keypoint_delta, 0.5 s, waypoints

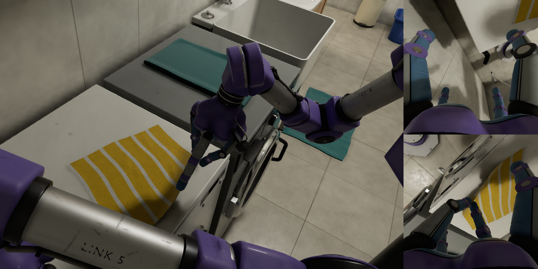R 72 614 532, -23 97 -12, -89 -16 42, 0, tips 0 -10 182, 116 0 176, 1 7 183, -117 0 177. L -191 515 159, 0 100 -4, 22 4 98, 195, tips 0 110 179, 110 0 179, 0 -110 179, -110 0 179. Camera 725, 9 70 71, 99 -12 0

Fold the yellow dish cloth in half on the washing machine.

R458437530504497476502501490t500522486i500500500m499470481r501500500 L500499500502500500497502501
